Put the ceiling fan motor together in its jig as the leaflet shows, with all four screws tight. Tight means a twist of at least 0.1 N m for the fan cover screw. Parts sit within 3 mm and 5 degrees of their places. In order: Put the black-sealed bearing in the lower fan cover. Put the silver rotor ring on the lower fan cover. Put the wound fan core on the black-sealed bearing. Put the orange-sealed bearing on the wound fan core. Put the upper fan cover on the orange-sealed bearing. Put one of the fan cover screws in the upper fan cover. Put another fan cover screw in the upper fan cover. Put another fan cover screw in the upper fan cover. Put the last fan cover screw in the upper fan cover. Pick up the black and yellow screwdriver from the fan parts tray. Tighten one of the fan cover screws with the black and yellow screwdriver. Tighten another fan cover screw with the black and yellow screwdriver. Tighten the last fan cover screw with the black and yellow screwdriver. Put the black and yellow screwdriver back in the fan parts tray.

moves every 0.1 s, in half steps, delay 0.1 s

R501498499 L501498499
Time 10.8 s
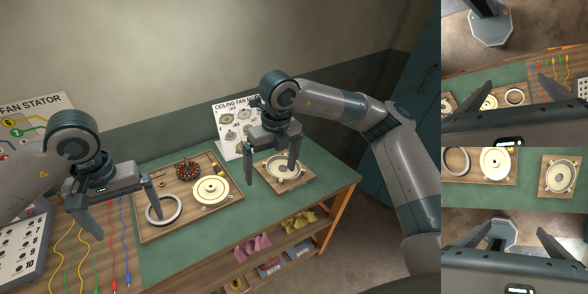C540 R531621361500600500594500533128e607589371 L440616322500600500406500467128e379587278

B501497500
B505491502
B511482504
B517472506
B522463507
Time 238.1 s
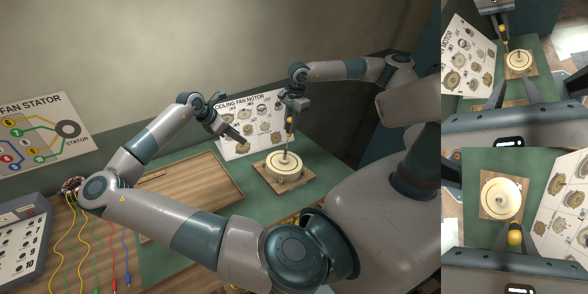C540 R572650455499600500455499589029e657585447 L514629419559576528543500410046e427601333

R501492499501400499500
R502494496501374499500e494508503
R502498496501364499500
R500498497500362500500
R501498499500360500500
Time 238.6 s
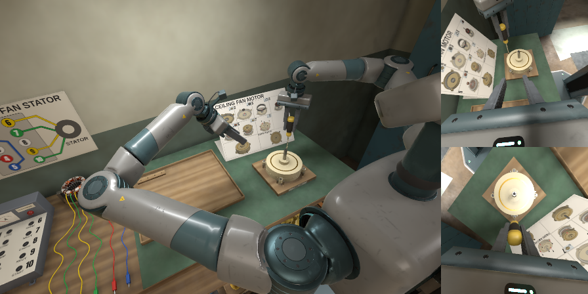C540 R572649455500600500408500539029e657586447 L514629419559576528543500410046e427601333

R501498499500362500500
R501498499500362500500e493514504
R501498499500362500500
R501498499500360500500
R501498499500360500500
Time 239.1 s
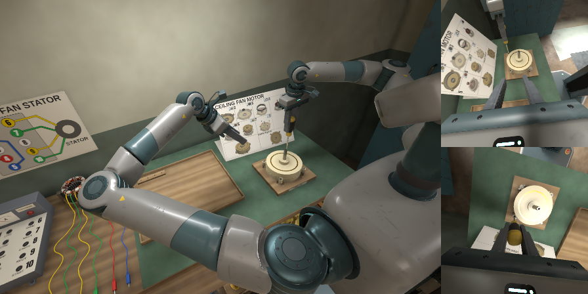C540 R572649455500600499420500440029e656590448 L514629419559576528543500410046e427601333

R501498499500360500500e494512503
R501498499500362500500
R501498499500362500500
R501498499500362500500
R501498499500360500500
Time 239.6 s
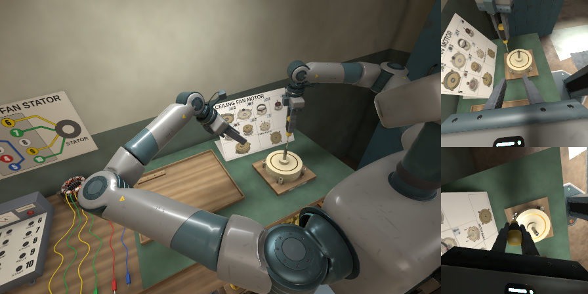C540 R572649455500600500511500401029e656592448 L514629419559576528543500410046e427601333

R501498499500360500500e491508503
R500498497501360499500
R500496497501362499500
R500498497500362500500
R501498499499362499500
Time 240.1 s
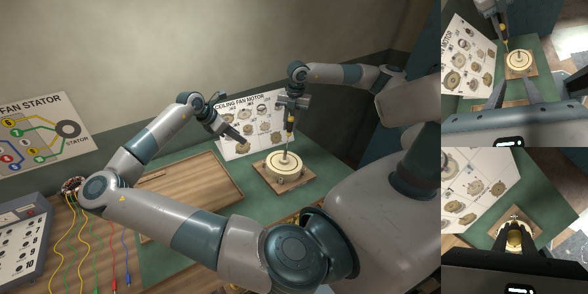C540 R572649455500600501592500460029e655595449 L514629419559576528543500410046e427601333

R501500499499366499500e499510501
R501504499500398500500
R500508497500442500500
R500508497500514500500
R501506499501574499500
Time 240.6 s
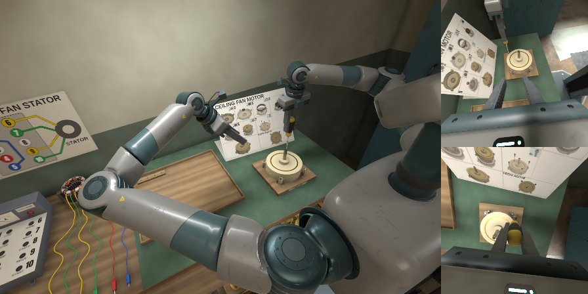C540 R572650455500600500590500543029e655597449 L514629419559576528543500410046e427601333

R501504499501614499500
R503504500500630500500
R503504500500634500500e497492500
R503504500500636500500
R503504497501634499500
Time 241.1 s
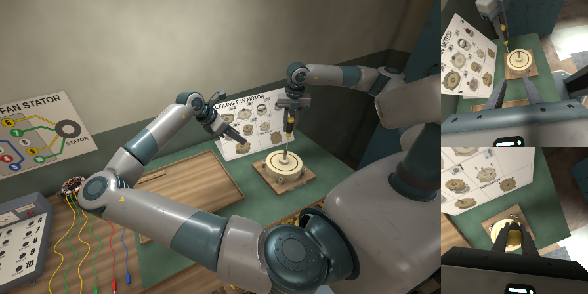C540 R572650455500600500596500472029e655596449 L514629419559576528543500410046e427601333

R503504497501634499500
R503504497501634499500e501490499
R504504499500636500500
R504504499500636500500
R501504499501634499500
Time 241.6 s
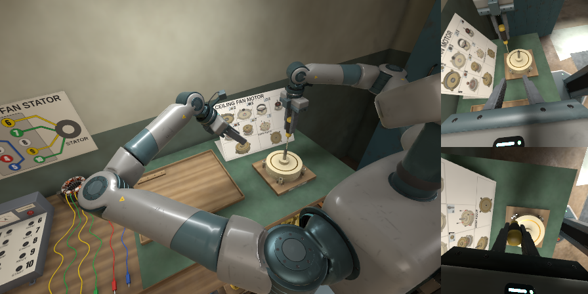C540 R572650455500600499529499404029e656594449 L514629419559576528543500410046e427601333

R501504499501634499500
R501504499501634499500
R501504499501636499500e501488499
R503504497501636499500
R501504499501634499500
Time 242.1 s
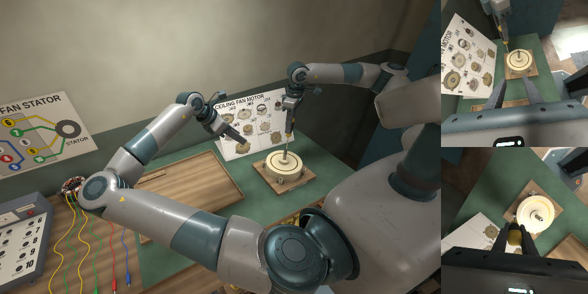C540 R572650455500600499435499424029e656592448 L514629419559576528543500410046e427601333

R501504499501634499500
R501504499500634500500
R501504499500636500500e499488499
R501504499500634500500
R501504499501634499500
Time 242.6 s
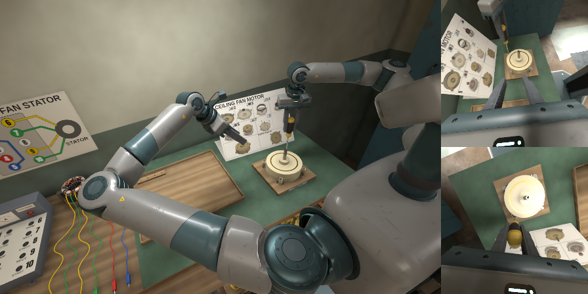C540 R572650455499600499401499513029e657589448 L514629419559576528543500410046e427601333

R501504499501634499500
R501504499500628500500
R503504500500592500500e496488498
hold
R501504499
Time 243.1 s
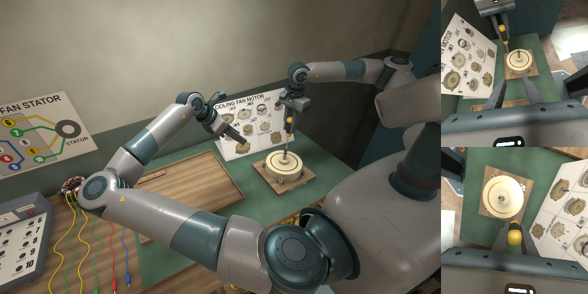C540 R572650455499600500450500587029e657587447 L514629419559576528543500410046e427601333

hold
hold
R501498499500492500500
R501492499500476500500
R501492499500438500500
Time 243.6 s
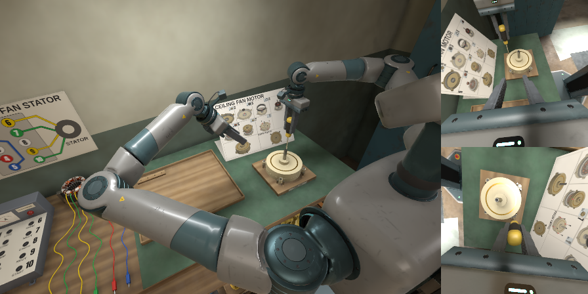C540 R571650455499600500455500589029e657585447 L514629419559576528543500410046e427601333

R501492499501400499500
R503496497501374499500
R502496496500364500500
R502498496500362500500
R501498499500362500500e497512503
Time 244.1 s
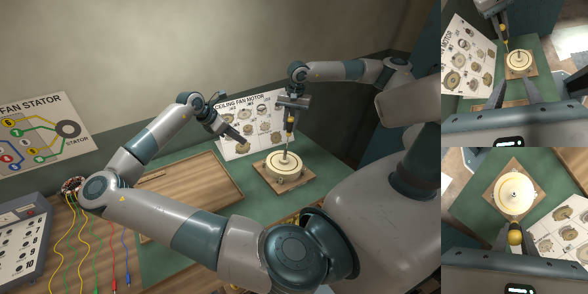C540 R572649455500600500408500539029e656588448 L514629419559576528543500410046e427601333

R501498499500362500500
R501498499500360500500
R501498499500360500500
R501498499500360500500
R501498499500362500500e494512503
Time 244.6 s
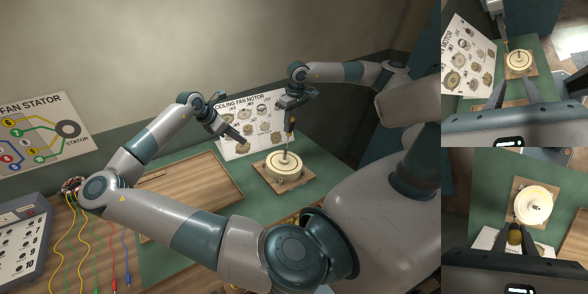C540 R572649455500600500420500440029e656591448 L514629419559576528543500410046e427601333

R501498499500362500500
R501498499500362500500
R501498499500360500500
R501498499500360500500
R501498499499360499500e494510503
